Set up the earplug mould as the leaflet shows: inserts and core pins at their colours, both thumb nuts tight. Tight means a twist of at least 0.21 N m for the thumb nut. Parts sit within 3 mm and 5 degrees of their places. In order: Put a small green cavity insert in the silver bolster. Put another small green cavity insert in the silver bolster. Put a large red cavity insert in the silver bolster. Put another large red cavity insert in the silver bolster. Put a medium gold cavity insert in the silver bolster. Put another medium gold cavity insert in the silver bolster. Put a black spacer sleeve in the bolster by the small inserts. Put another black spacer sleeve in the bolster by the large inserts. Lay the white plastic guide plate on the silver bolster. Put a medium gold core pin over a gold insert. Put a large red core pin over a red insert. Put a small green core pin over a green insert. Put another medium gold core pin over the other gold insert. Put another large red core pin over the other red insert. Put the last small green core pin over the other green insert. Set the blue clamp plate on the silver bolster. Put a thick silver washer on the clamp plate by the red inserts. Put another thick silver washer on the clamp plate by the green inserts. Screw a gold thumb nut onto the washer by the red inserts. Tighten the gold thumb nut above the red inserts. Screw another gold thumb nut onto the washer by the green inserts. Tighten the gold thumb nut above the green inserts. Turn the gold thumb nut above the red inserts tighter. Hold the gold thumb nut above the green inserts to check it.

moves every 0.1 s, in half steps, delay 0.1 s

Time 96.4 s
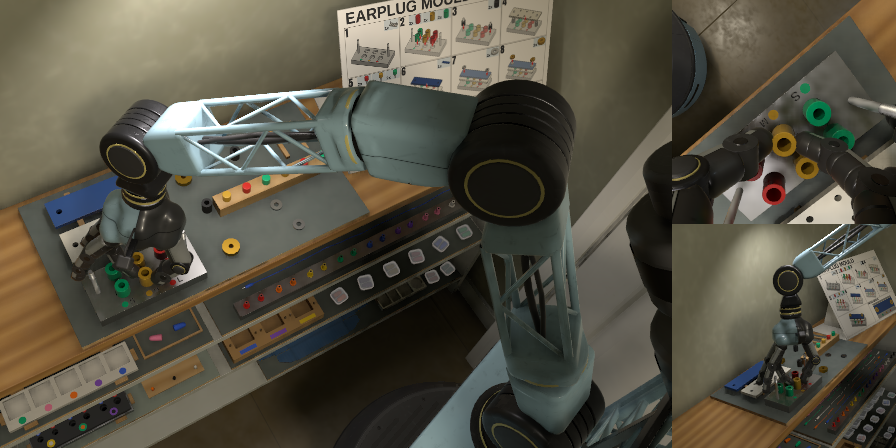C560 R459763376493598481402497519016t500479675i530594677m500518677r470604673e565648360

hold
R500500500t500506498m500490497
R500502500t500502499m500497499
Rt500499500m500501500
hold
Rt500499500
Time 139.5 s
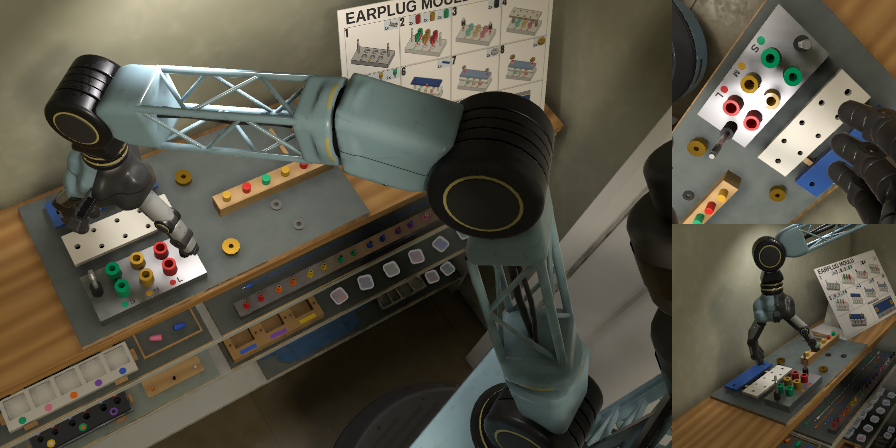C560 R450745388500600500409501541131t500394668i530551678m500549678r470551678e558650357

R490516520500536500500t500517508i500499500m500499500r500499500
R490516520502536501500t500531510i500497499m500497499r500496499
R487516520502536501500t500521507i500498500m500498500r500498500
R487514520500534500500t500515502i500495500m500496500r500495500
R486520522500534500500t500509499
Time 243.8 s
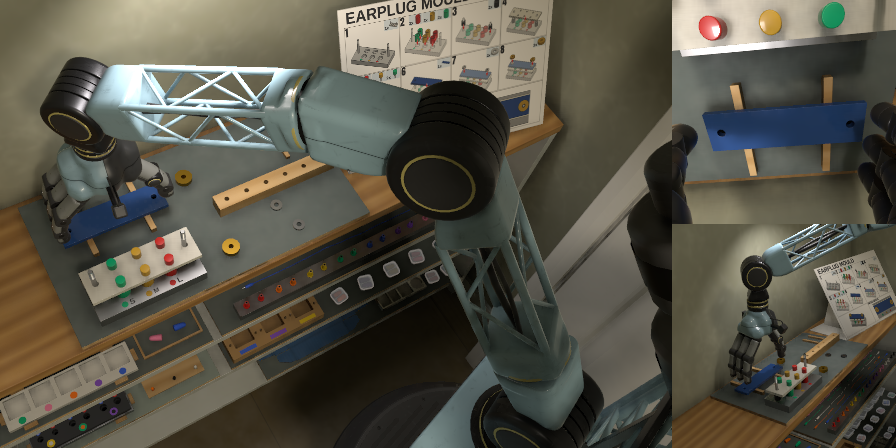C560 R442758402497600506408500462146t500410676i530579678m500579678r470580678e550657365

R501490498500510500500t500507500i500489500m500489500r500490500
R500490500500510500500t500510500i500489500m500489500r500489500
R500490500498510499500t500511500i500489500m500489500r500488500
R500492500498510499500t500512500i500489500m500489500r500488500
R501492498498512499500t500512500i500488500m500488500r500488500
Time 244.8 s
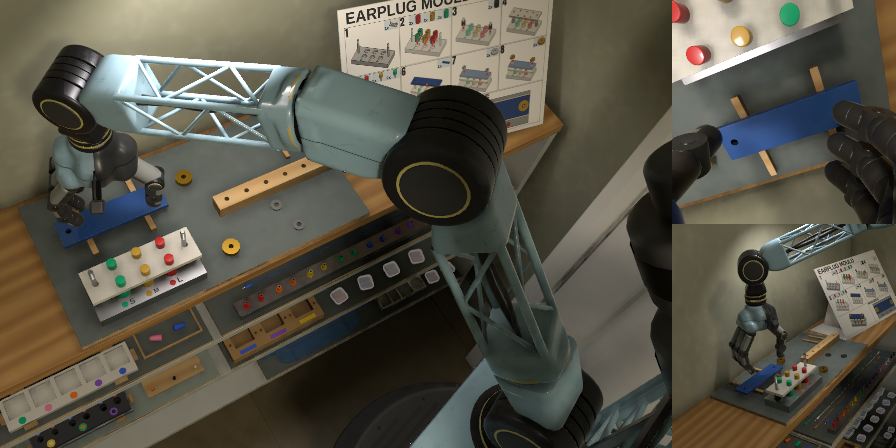C560 R442754402499600504400500493086t500436676i530546678m500546678r470547678e549657363

R500500500498538499500t500512500r500497500
R500500500498536499500t500511500i500498500m500498500
R500500500497536501500t500505500m500499500r500499500
R500500500497536501500t500505500i500497500m500496500r500496500
R500500500499536502500t500501500i500499500m500499500r500499500
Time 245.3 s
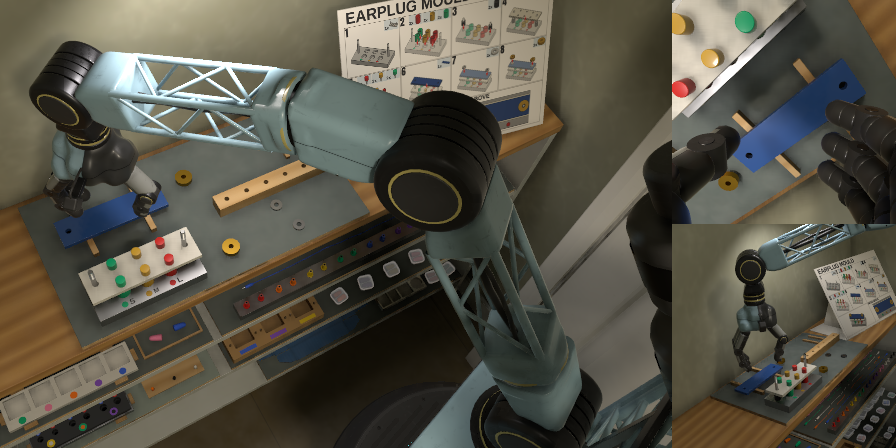C560 R442754401500600502404500527070t500450676i530543678m500544678r470544678e547657362

R501500503499536502500t500504500
R502498501497536501500t500505500i500498500m500498500r500498500
R500500500497536501500t500512498i500495499m500495499r500495499
R500502500497536501500t500502500i500501500m500501500r500501500
R498504503500538500500
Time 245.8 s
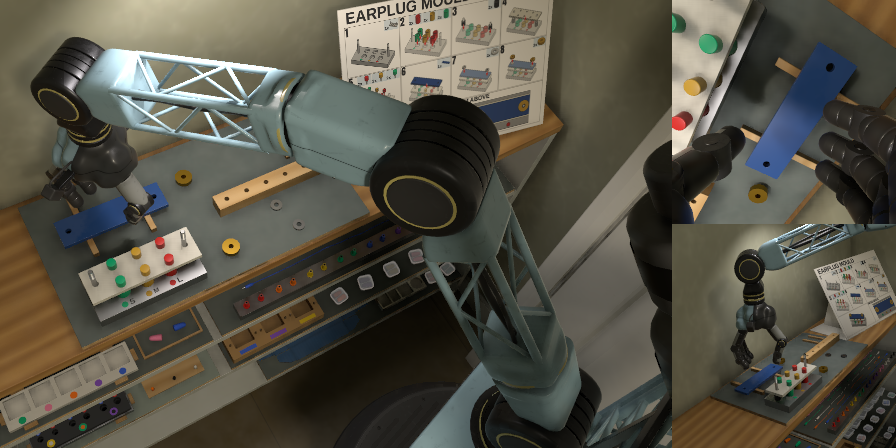C560 R442754401500600500419500558059t500458675i530539678m500539678r470540678e546657360

R496508507500538500500
R495510504500536500500
R496510507500534500500
R496516507500528500500
R498520508500518500500
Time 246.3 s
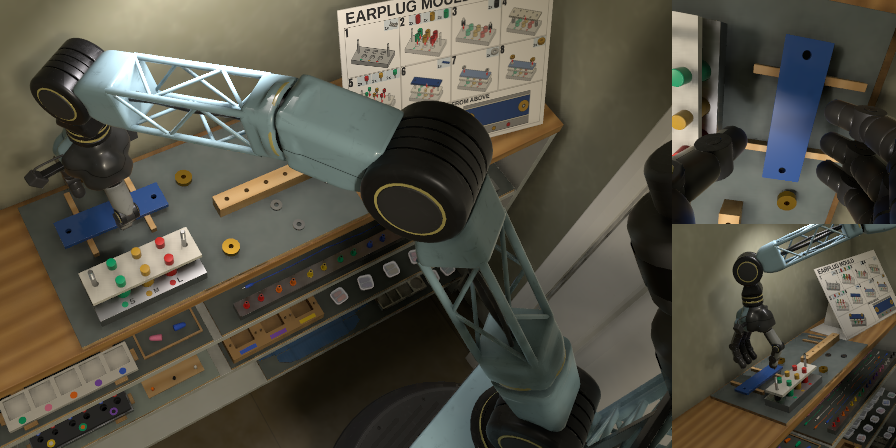C560 R441756403500600500443500582064t500455676i530542678m500543678r470543678e544658359

R496522507500508500500
R496524507
R497520505
R498512503
R499506502e501504510
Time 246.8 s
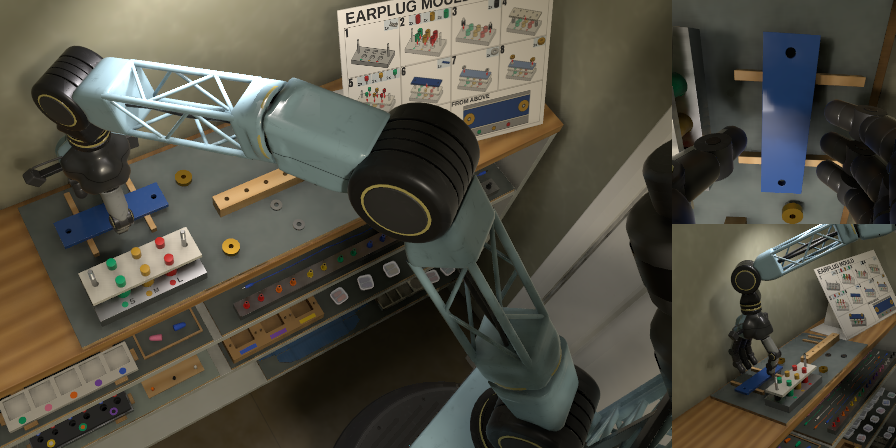C560 R440762405500600500448500585064t500455676i530542678m500543678r470543678e541660360

hold
hold
hold
R500506500
R500512500
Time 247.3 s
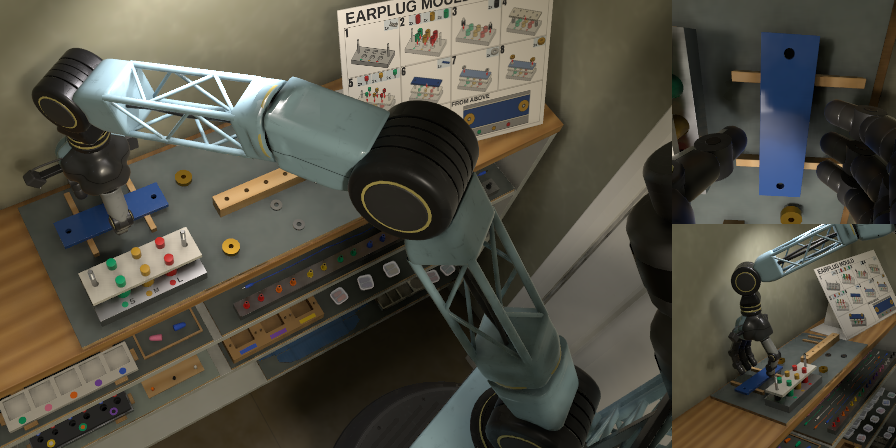C560 R439763405500600500447500585064t500455676i530542678m500543678r470543678e542661361

R500518500
R502522501
R502524501
R502522501
R500518500
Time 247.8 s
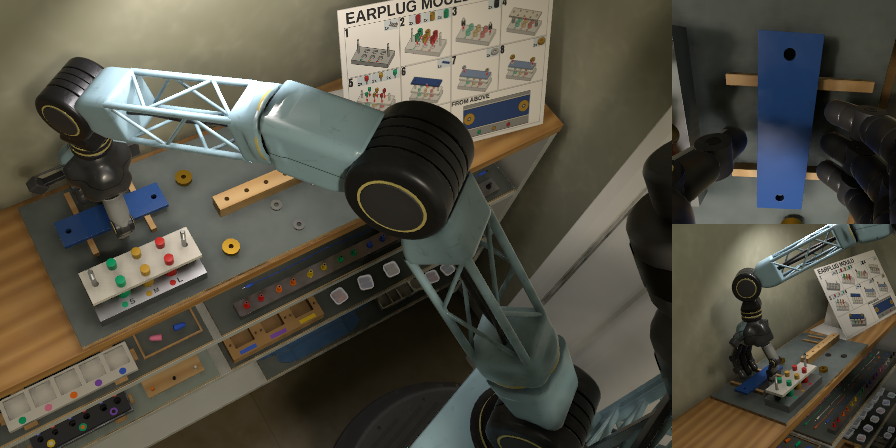C560 R440768405500600500447500585064t500455676i530542678m500543678r470543678e540662362

R500512500
hold
R500500500
hold
hold
Rt500504500i500496500m500496500r500497500
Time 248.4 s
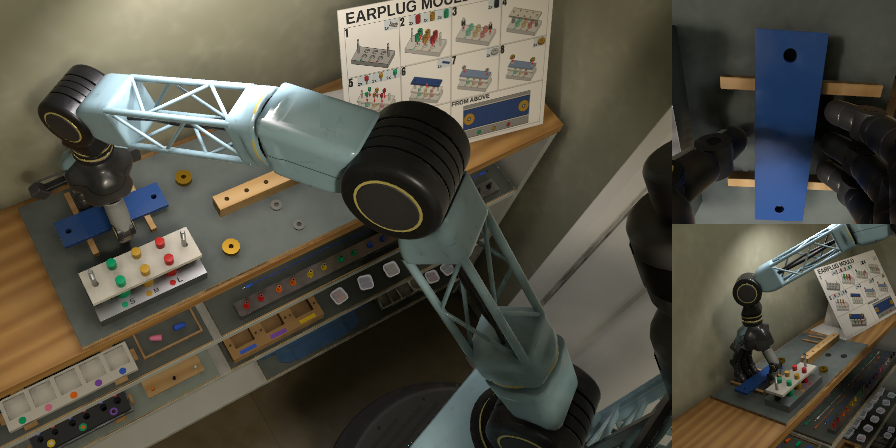C560 R440771405500600500447500585064t500455676i530542678m500543678r470543678e540662362

Rt500507500i500493500m500493500r500493500
Rt500510500i500490500m500490500r500490500
Rt500501500i500499500m500499500r500499500
Rt500507498i500496499m500496499r500497499
Rt500514496i500493498m500493498r500493498
Rt500523493i500487497m500487497r500488497
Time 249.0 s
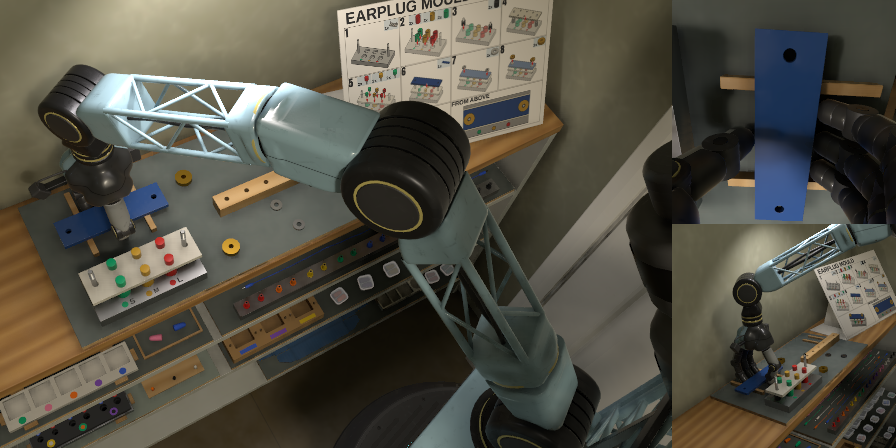C560 R440771405500600500447500585049t500463675i530535678m500535678r470536678e540662362

Rt500521494m500488497r500489498
Ri500488497
Rm500488497r500489498
Rt500520494
Ri500488498m500488498
R500498500
R500494500
R502488501
R502484501
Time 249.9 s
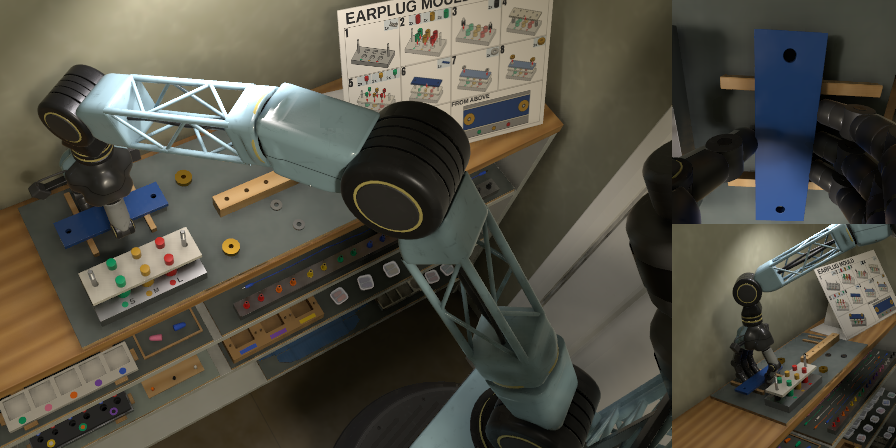C560 R439770405500600500447500585044t500466675i530533678m500533678r470533677e540662362

R500482500
R500480500
R500478500
R502480501
R500484500
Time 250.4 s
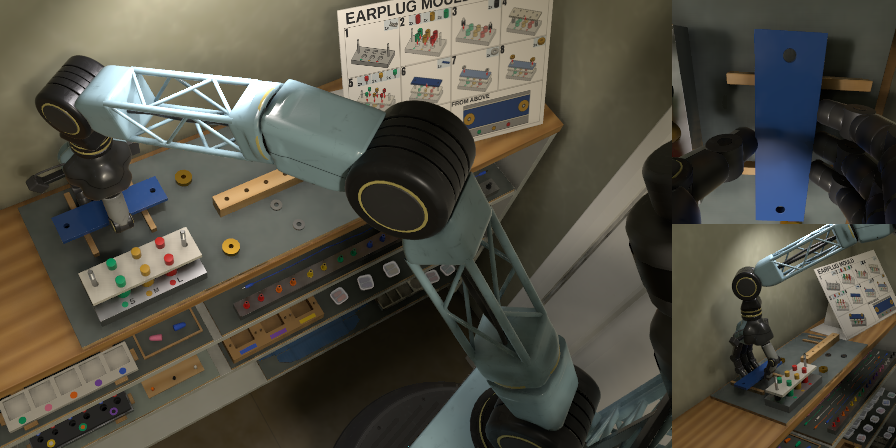C560 R440765405500600500447500585044t500466675i530533678m500533678r470533677e541661362

R500488500
R500492500
hold
hold
hold
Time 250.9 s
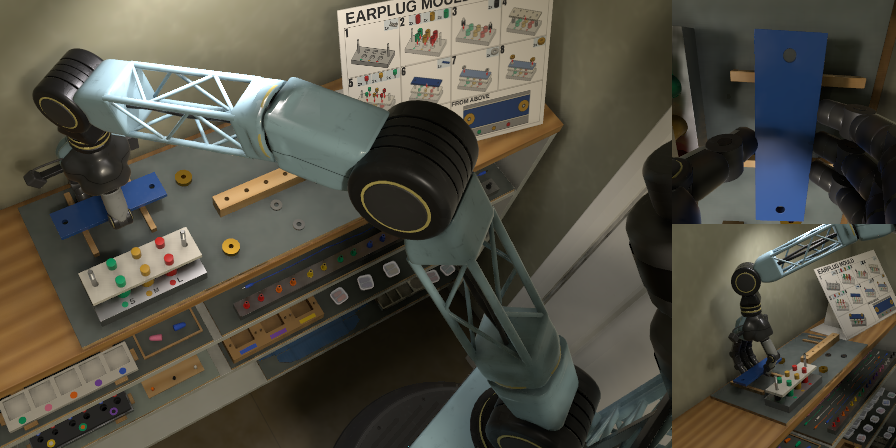C560 R440763405500600500447500585044t500466675i530533678m500533678r470533677e542661361

R502490497
R503480495
R506468490
R509460485
R517454473
R526454462
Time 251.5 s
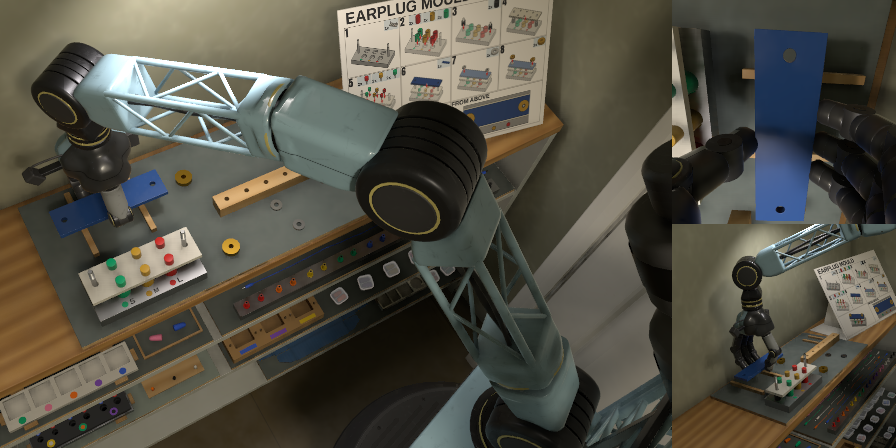C560 R441756402500600500447500585044t500466675i530533678m500533678r470533677e546657358

R530460451
R532470447
R535484444
R536492442
R531496449
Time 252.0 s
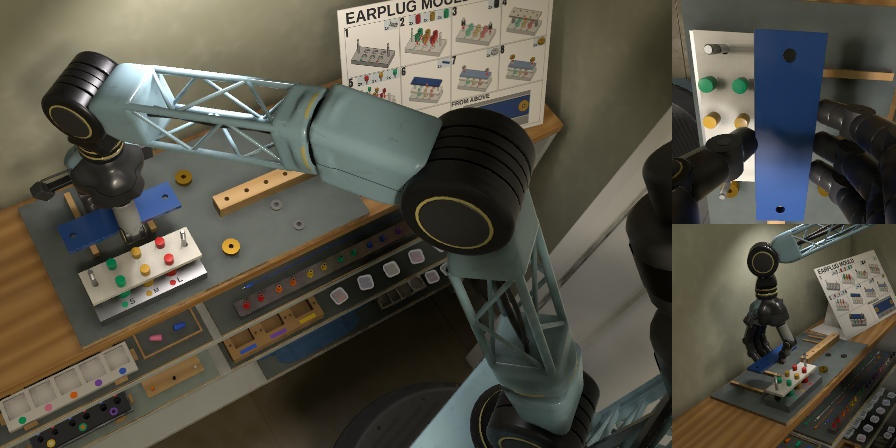C560 R450749389499600500447500585044t500466675i530533678m500533678r470533677e556649350

R525498459500500500500
R518502471
R514502478
R509504485
R506504490
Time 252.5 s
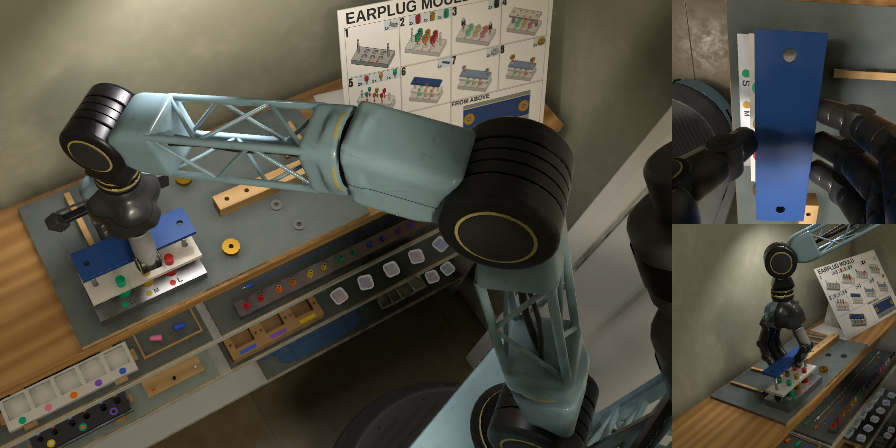C560 R455749380499600500447499585044t500466675i530533678m500533678r470533677e561646346

R503500495
hold
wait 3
R502500501
hold
R500500500
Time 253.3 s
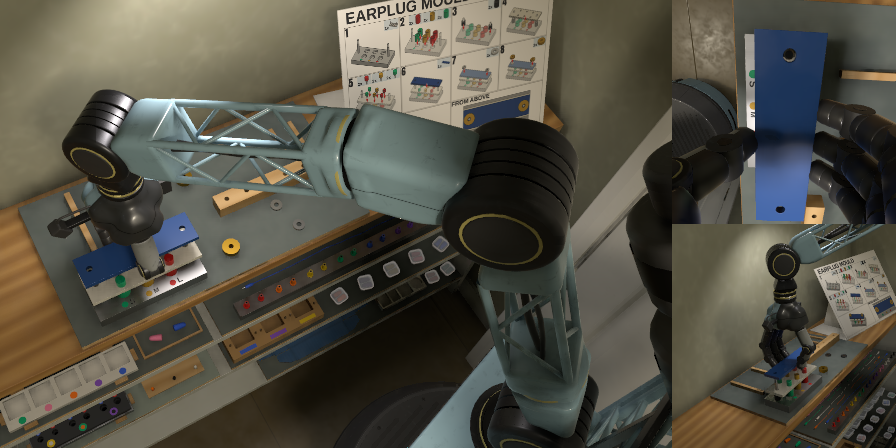C560 R456750379499600500447500585044t500466675i530533678m500533678r470533677e562646346

R501502498
R501504498
R500504500
R500504500
R500504500
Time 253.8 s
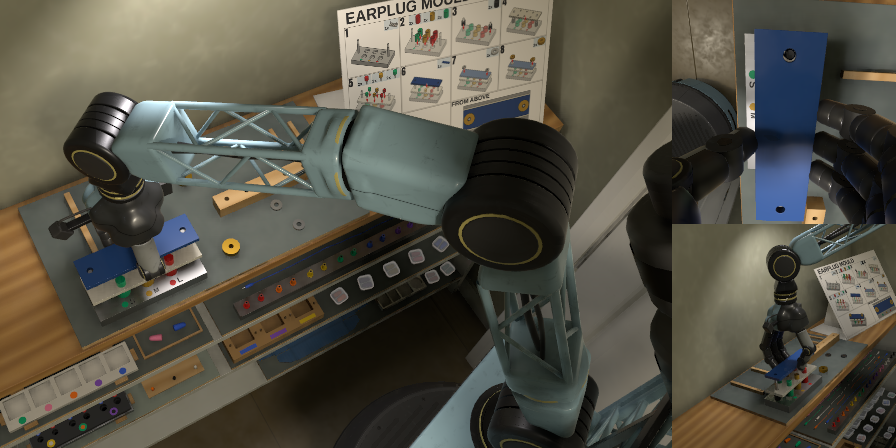C560 R456751379499600500447500585044t500466675i530533678m500533678r470533677e561646346

R500504500
R502506501
R502506501
hold
hold
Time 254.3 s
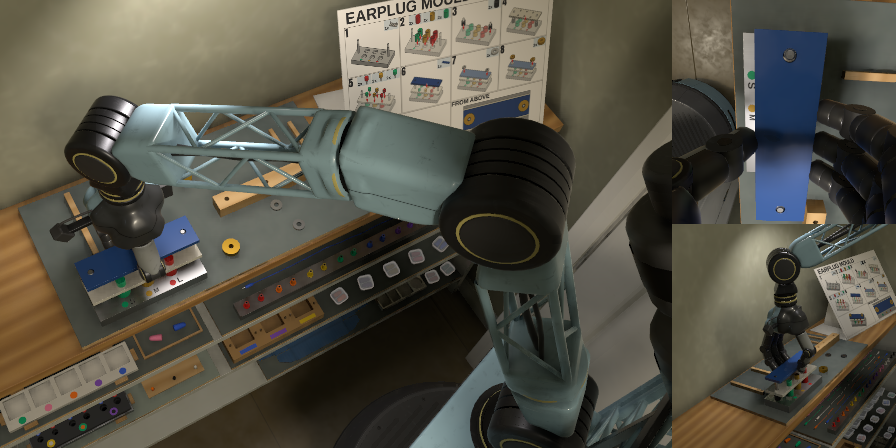C560 R456752379499600500447500585044t500466675i530533678m500533678r470533677e561646346

hold
R500500500
R500504500
R501506498
R500508500
R500508500
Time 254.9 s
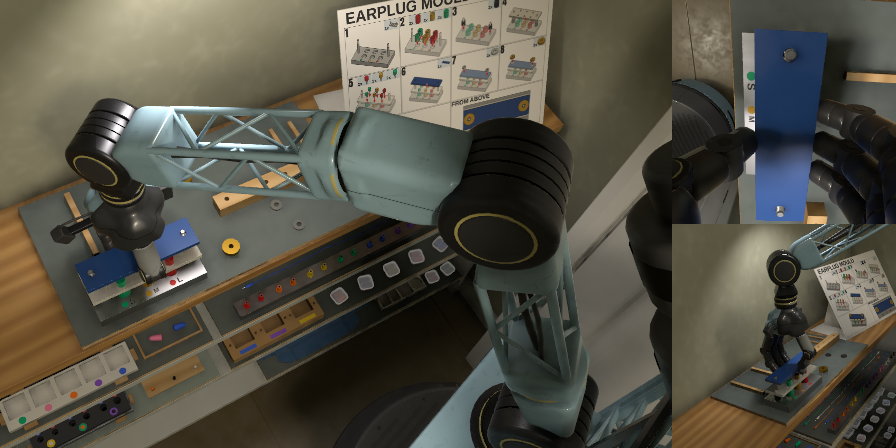C560 R456754379499600500447500585044t500466675i530533678m500533678r470533677e561646346

R500508500
R501506498
R500506500
R502508501
R502508501
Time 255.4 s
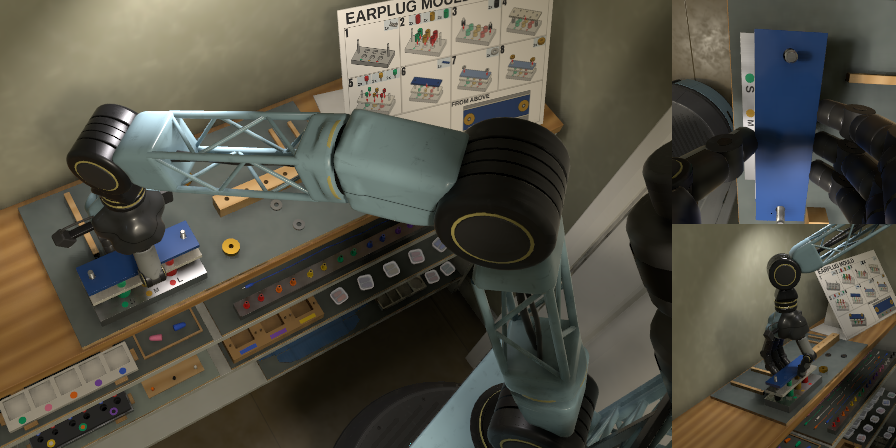C560 R456756379500600500447500585044t500466675i530533678m500533678r470533677e560646346

R500506500
R500504500t500518496i500488497m500488497r500489498
Rt500517496r500490498
Rt500516496i500489497m500489497r500491498
Rt500515496i500490498m500490498r500492499
Rt500514497i500491498m500491498r500493499
Rt500511498i500494499m500494499r500495499
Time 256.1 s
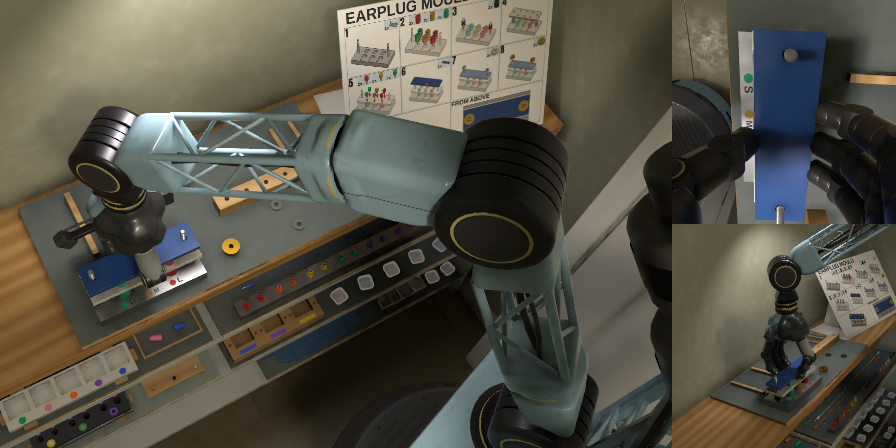C560 R456757379499600500448499585043t500466675i530532678m500533678r470532677e560647346

Rt500504499i500498499m500498499r500498499
Rt500500499i500501500m500501500r500500499
Rt500499500r500501500
R500504500
Rt500499500i500501500m500501500r500501500
Rt500497500i500503500m500503500r500503500
Rt500493500i500508500m500508500r500508500
Rt500491500
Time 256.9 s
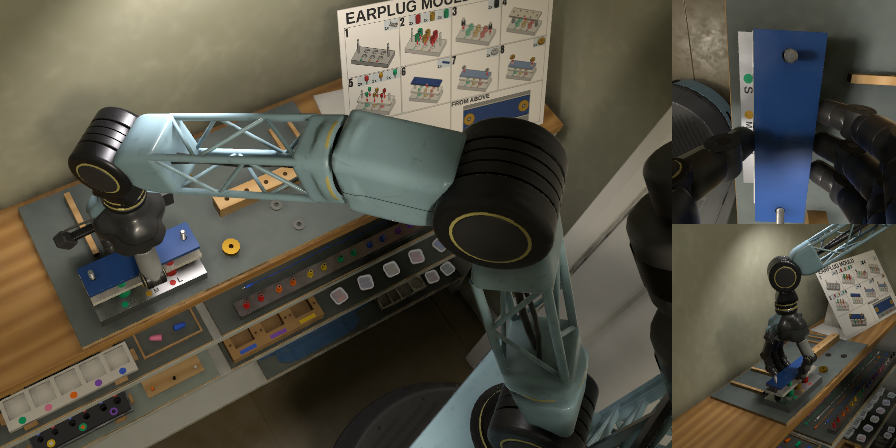C560 R456758379499600500447500585050t500463675i530536678m500536678r470536677e560647347

Rt500494500
hold
hold
Rr500500501
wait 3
R500492500
R500480500
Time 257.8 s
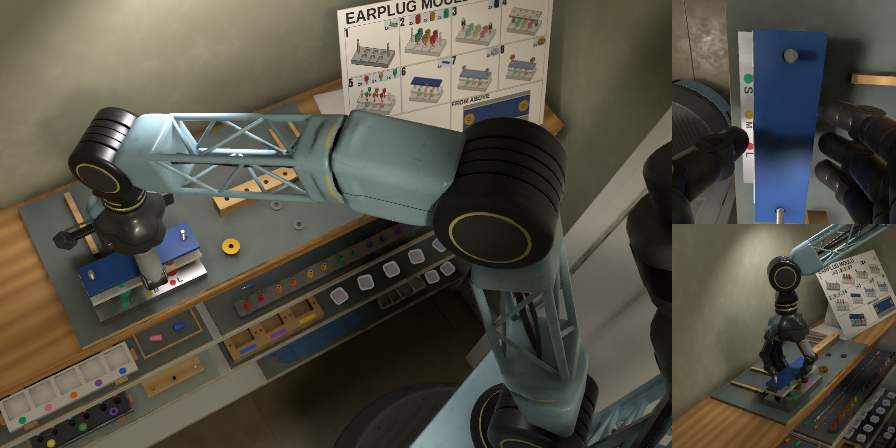C560 R456757379499600500447500585061t500457675i530541678m500541678r470541678e560647347

R500468500
R502462501498502499500
R509452505498514499500
R518450509500526500500
R528464512500534500500
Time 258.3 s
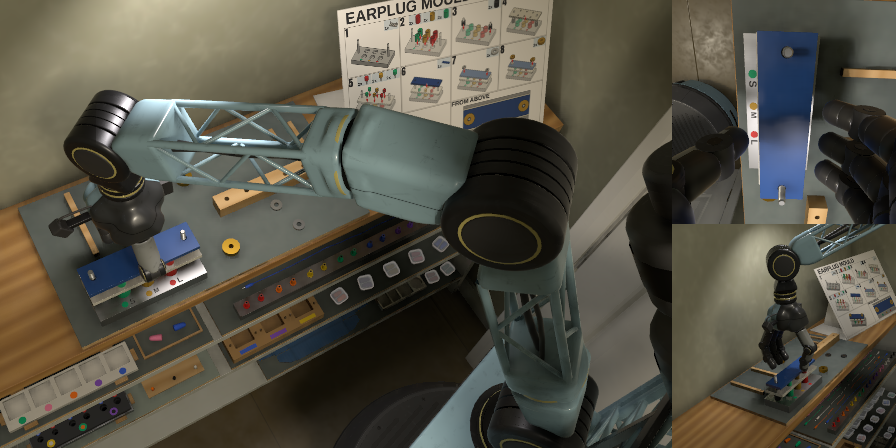C560 R457747379500600500454500589061t500457675i530541678m500541678r470541678e564645345

R536488518500538500500
R539500521500538500500
R541500518501538498500
R538500519501538498500
R538500519500538500500
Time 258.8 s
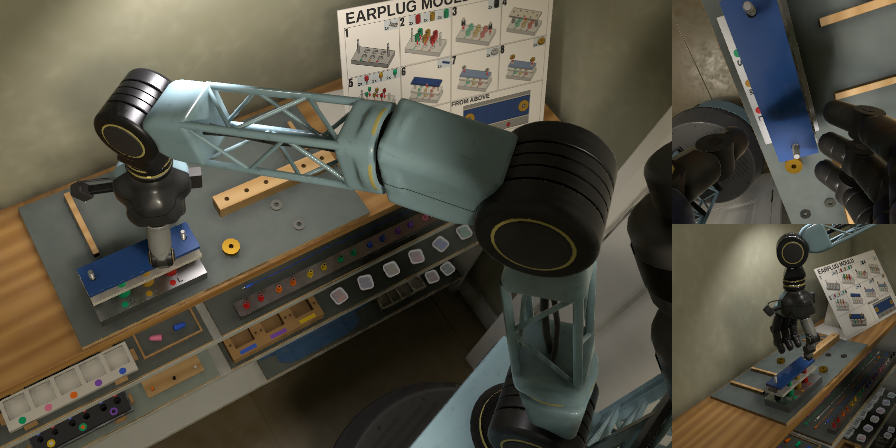C560 R466745384500600500487500599061t500457675i530541678m500541678r470541678e571642342

R540498520500538500500
R541500518498538499500
R539500517498538499500
R541500518500538500500
R539498517501538498500
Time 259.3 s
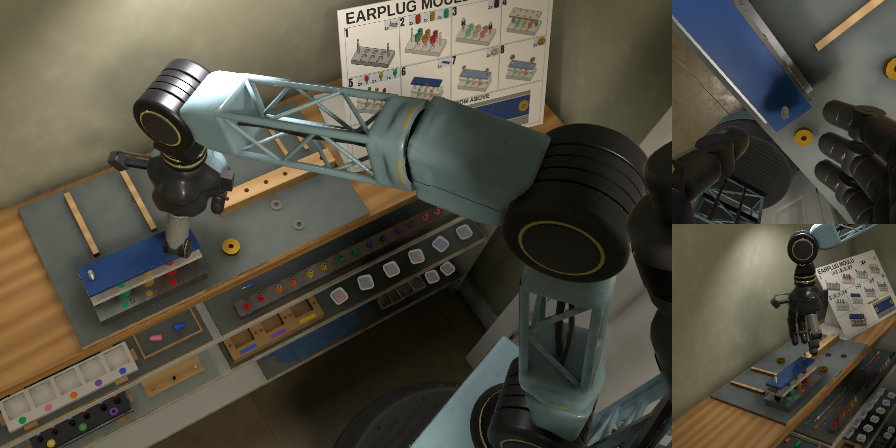C560 R477745389499600499523501597061t500457675i530541678m500541678r470541678e577639340

R541500518501538498500
R538504519500538500500
R540506520500538500500
R540508520500538500500
R540514520501538498500
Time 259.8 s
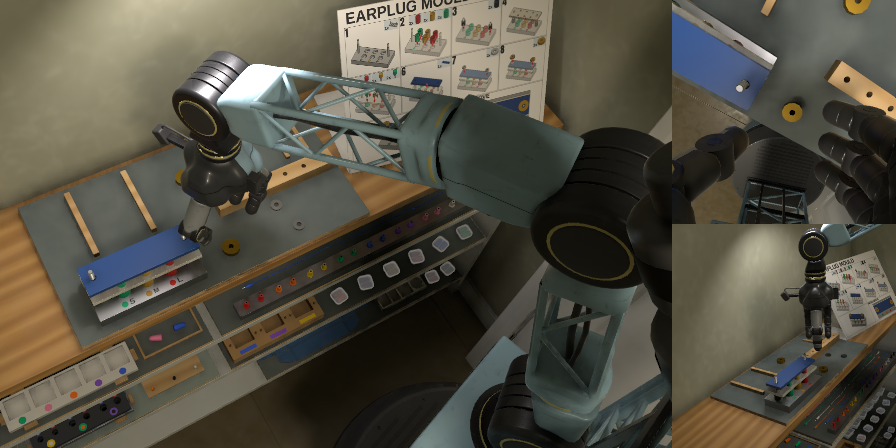C560 R488745394499600500556500583061t500457675i530541678m500541678r470541678e583638339

R540512520501538498500
R541514518500536500500
R541514518500538500500
R542514519500538500500
R541516518500538500500
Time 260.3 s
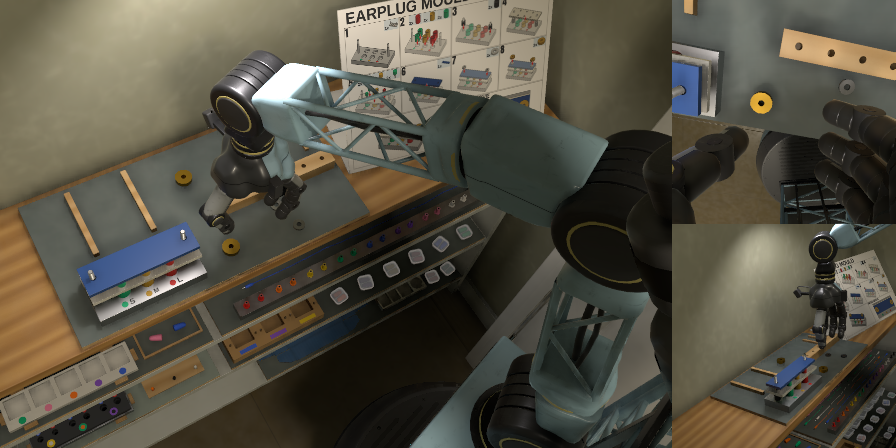C560 R499749400499600500582500558061t500457675i530541678m500541678r470541678e588637338

R542518519500538500500
R544524520501538498500
R544528520501536498500
R536524518500528500500
R524516510500520500500
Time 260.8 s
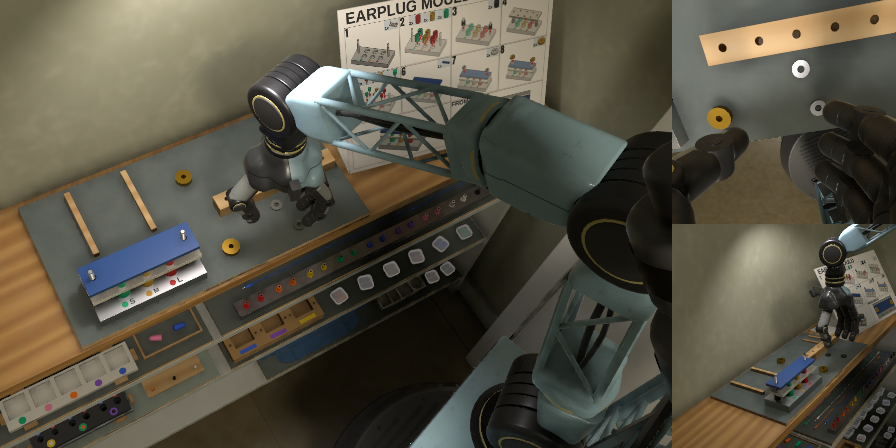C560 R510755405500600500596500527061t500457675i530541678m500541678r470541678e591636338

R513508506
R503502502
R500500500500500500500
hold
Rt500499501i500501501r500501500
Rt500492503i500513503m500507502r500512502
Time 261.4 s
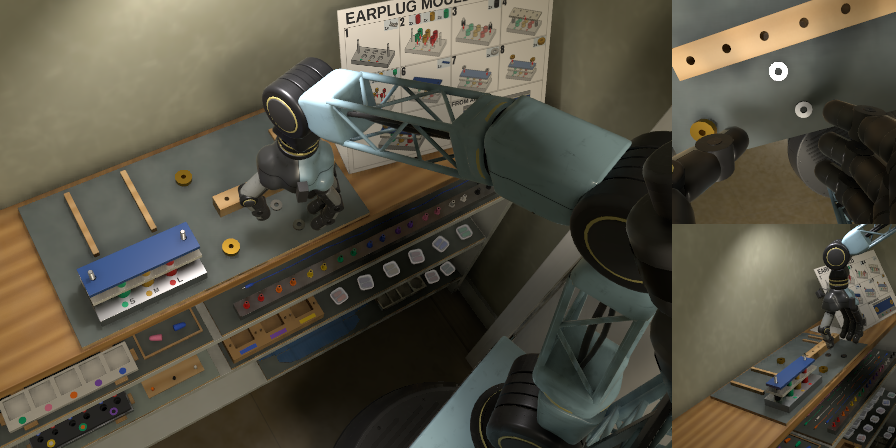C560 R513757406500600500598500520061t500457675i530541678m500541678r470541678e591636338

Rt500477505i500538501m500523504r500535501
Rt500462503i500557494m500537503r500564491
Rt500459498i500566480m500537499r500563483
Rt500472497i500547480m500528497
Rm500516497r500521487
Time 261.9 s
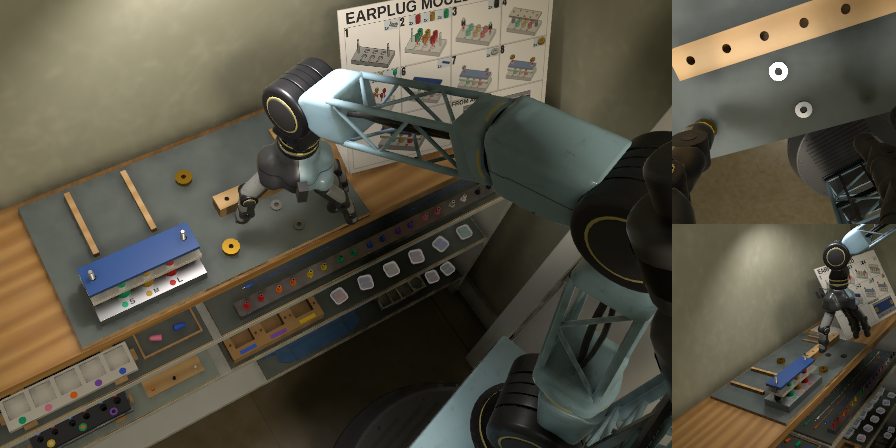C560 R513757406500600500598500520144t500415679i530614666m500583680r470611667e591636338

Rt500491497i500511491m500508498r500512491
Rt500495498r500509493
Rt500499498m500499499r500506495
Rt500504499m500495499
R502502501t500508500m500492500
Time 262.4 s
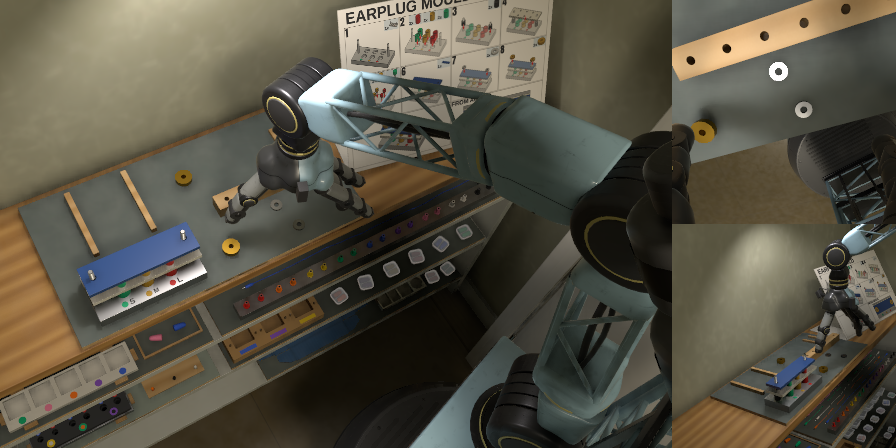C560 R513757406500600500598500520152t500410676i530622659m500588678r470624657e591636338

R503506502t500509500m500490500
R503508502t500510500m500490500
R502506501t500509500m500489500
R502506501t500508500m500489500
R503508502t500506500m500489500
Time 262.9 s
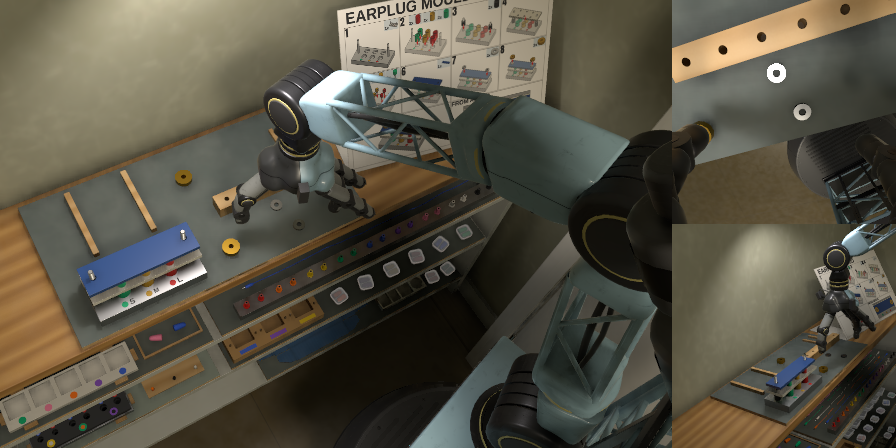C560 R513759406500600500598500520125t500424677i530622659m500572678r470624657e591636338

R503508502t500506500m500489500
R503508502t500506499m500489500
R503508502t500507499m500489500
R503506502t500508499m500488500
R503506502t500509500m500488500
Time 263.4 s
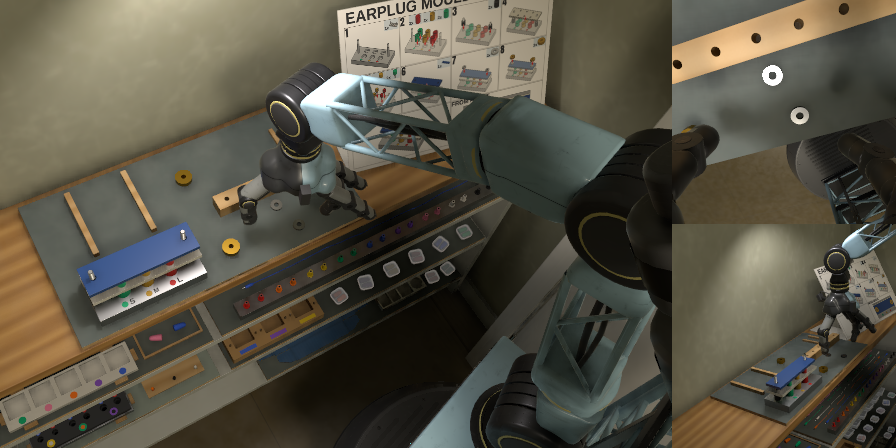C560 R514761407500600500598500520099t500433676i530622659m500555678r470624657e590636339

R503506502t500509500m500488496
R503508502t500509500m500489490
R503508502t500509500m500489486
R502508501t500509500m500490486
R502506501t500510499m500490491
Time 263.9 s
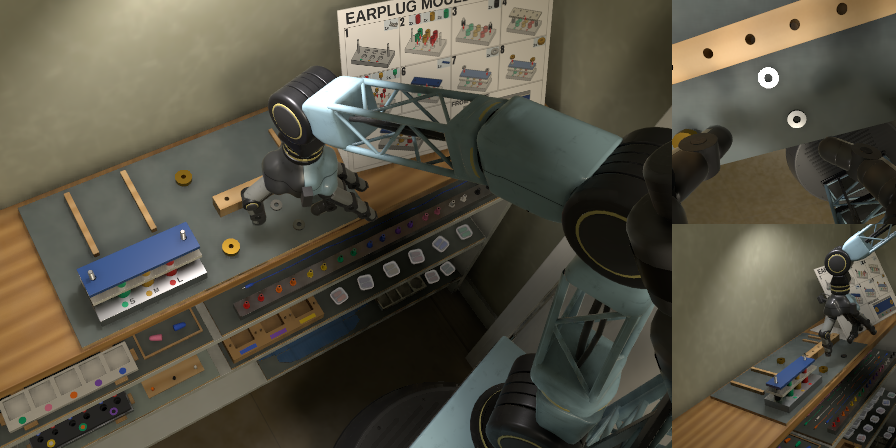C560 R515763407500600500598500520068t500445676i530622659m500536665r470624657e590636339

R503506502t500510495m500490496
R503506502t500511490m500497499
R503506502t500511485m500497499
R503508502t500511486m500498500
R503508502t500510491
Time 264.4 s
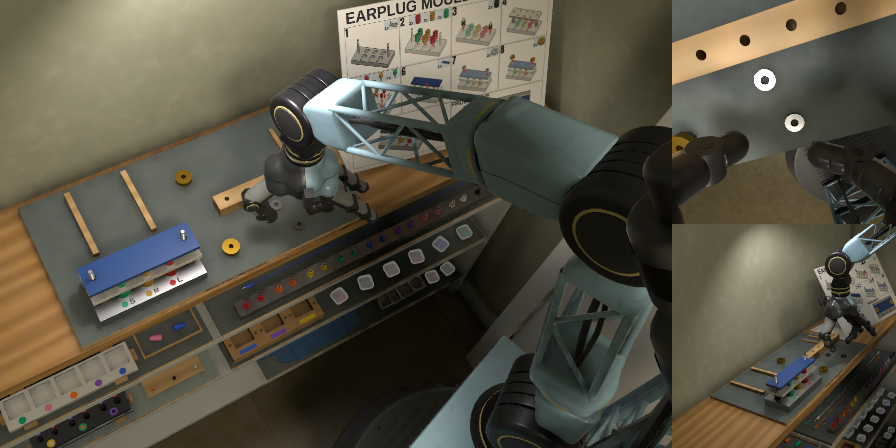C560 R516765408500600500598500520043t500462662i530622659m500528660r470624657e589637340

R503506502t500508496m500498500
R504506500t500506499
R504506500t500497504i500501499m500494498r500499502
R502506501t500503501i500503497m500499500r500501500
R502506501
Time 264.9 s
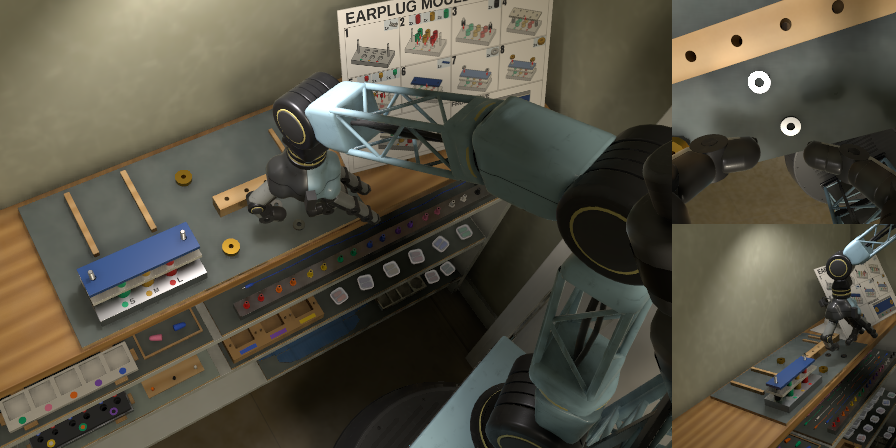C560 R516766408500600500598500520033t500468660i530622659m500524659r470625657e589637340

R503508502t500504498
R503508502
R502508504m500501500
R502506501
R503506502
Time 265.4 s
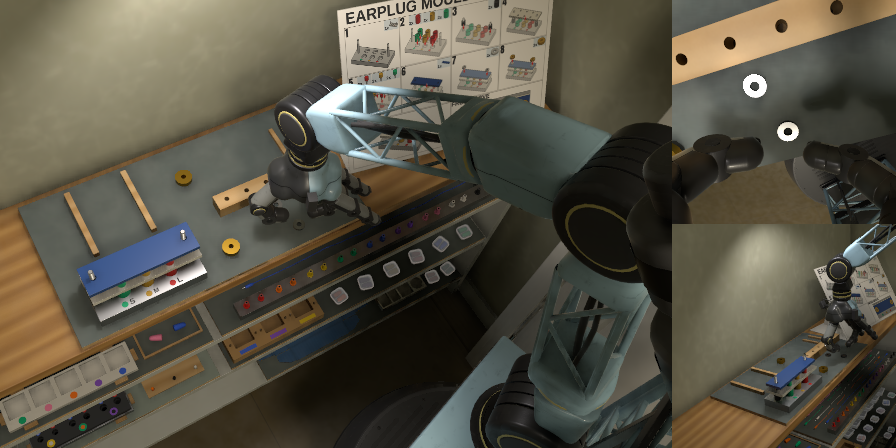C560 R517769409500600500598500520031t500472658i530622659m500526660r470625657e588637341

R504508500
R503508502
R502506501
hold
hold
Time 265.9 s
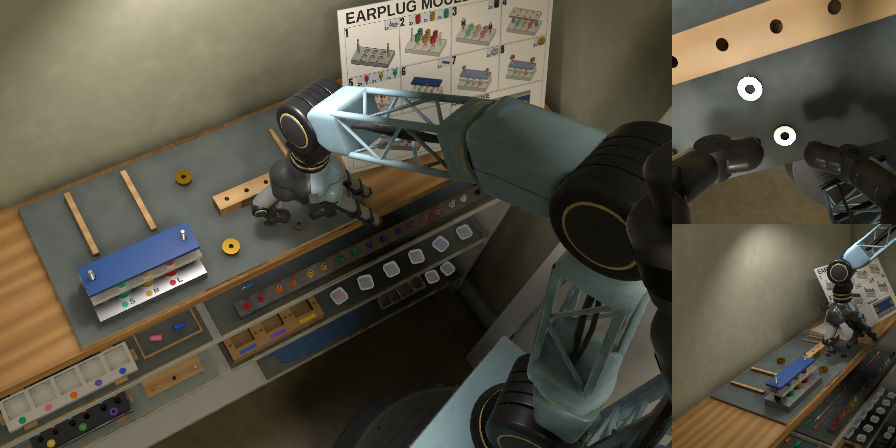C560 R518770409500600500598500520031t500472658i530622659m500526660r470625657e587637341

hold
R500504500
R500508500
R501514498
R503516499
R502514501
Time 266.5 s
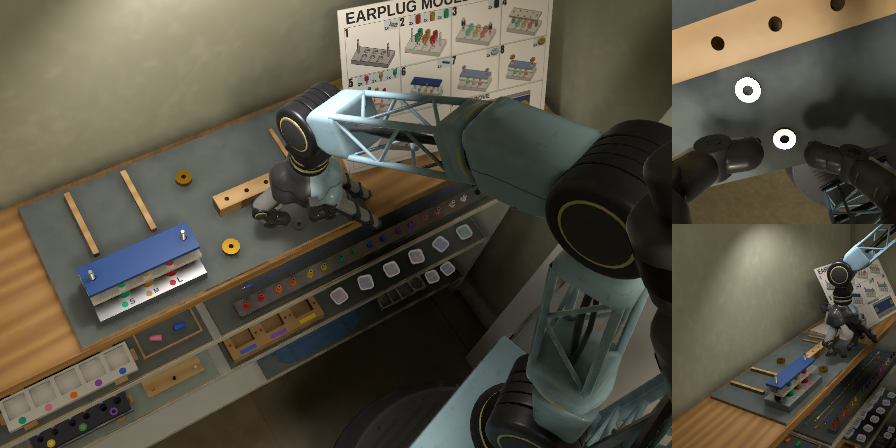C560 R518773409500600500598500520031t500472658i530622659m500526660r470625657e586637342

R500512500
R500510500
R500506500
R500504500
hold
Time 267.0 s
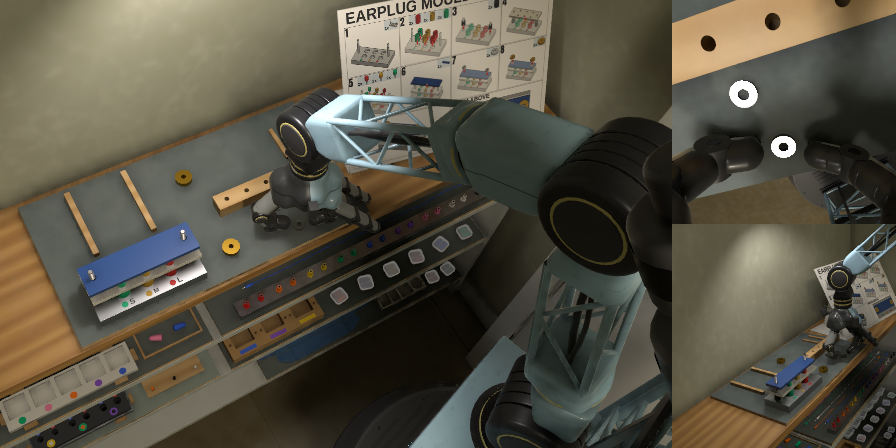C560 R518775409500600500598500520031t500472658i530622659m500526660r470625657e585638343

hold
R500500500
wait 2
Rt500503500i500502498m500496500
R500502500t500505500m500495500
Rm500495500
Rt500504500i500503497m500495500
Rt500503500m500495500
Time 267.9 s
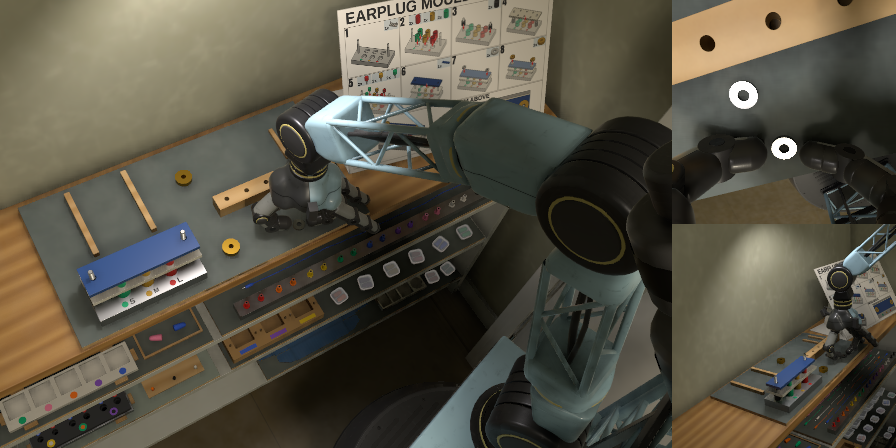C560 R518776409500600500598500520022t500476658i530621660m500521660r470625657e584638343

Rt500503500m500495500
Rt500503500m500495500
Rt500504500m500495500
Rt500504500m500495500
Rt500504500m500498500
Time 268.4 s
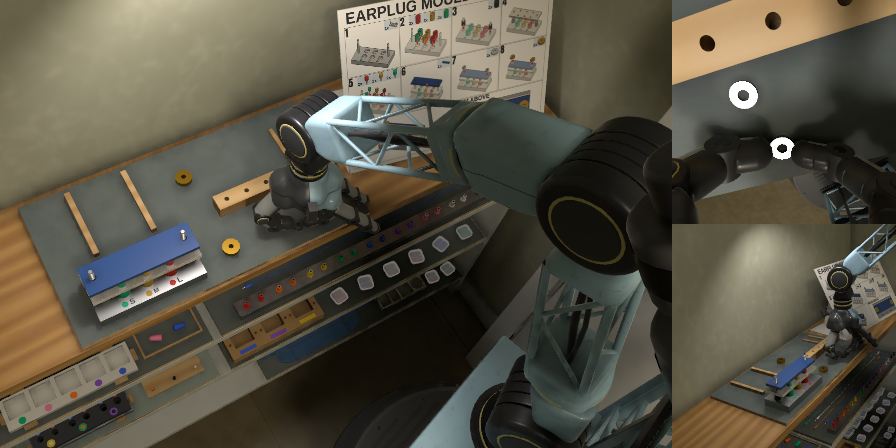C560 R518776409500600500598500520012t500479658i530621661m500515661r470625657e585638343

Rt500501498i500503497m500497498r500499501
Rt500502497i500499500m500494496r500494505
Ri500496503r500493506
Rt500504498i500495504m500494497r500493506
Ri500495504r500492506
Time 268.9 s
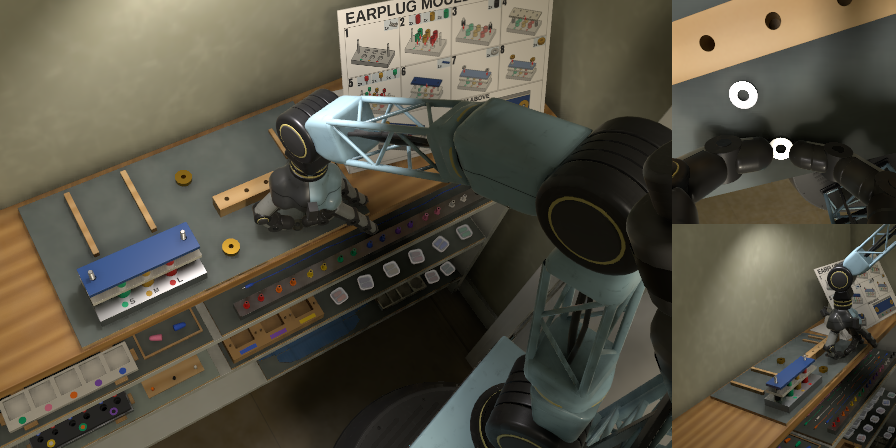C560 R518775409500600500598500520012t500479658i530617664m500514660r470620661e584638343

Rr500492506
R500498500i500496503r500492506
R500490500i500496503r500492505
R500484500
R500480500
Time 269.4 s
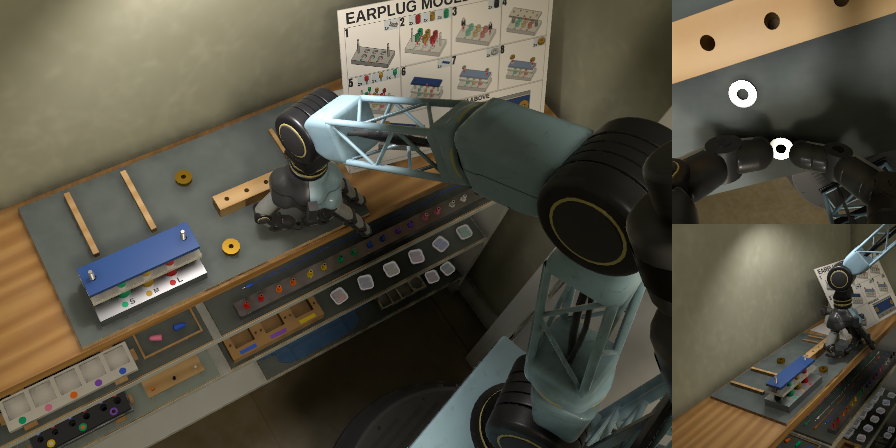C560 R518774409500600500598500520012t500479658i530612668m500514660r470608670e586638342

R500480500r500496502
R500480500r500495503
R500486500
hold
hold
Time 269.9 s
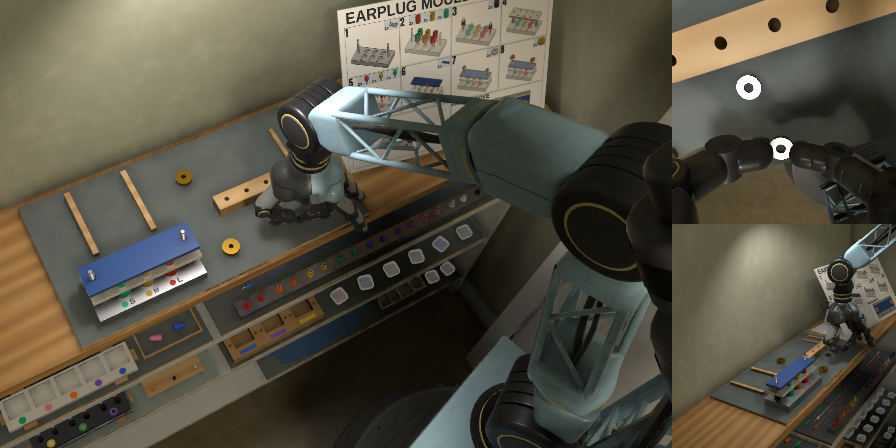C560 R518769409500600500598500520012t500479658i530611669m500514660r470602673e588637341

R500500500
hold
R496494500
R492484498
R487470494
R483460494
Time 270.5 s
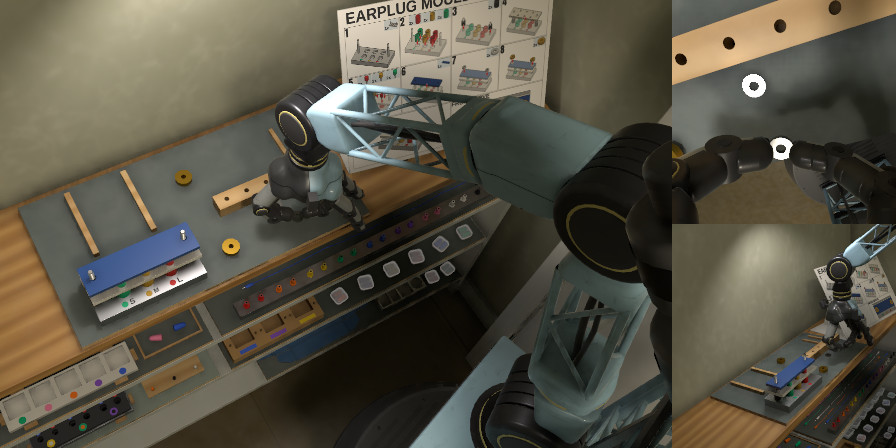C560 R516766408500600500598500520012t500479658i530610669m500514660r470601674e589637340

R473456490
R463458484
R452460480
R444464477
R439464477
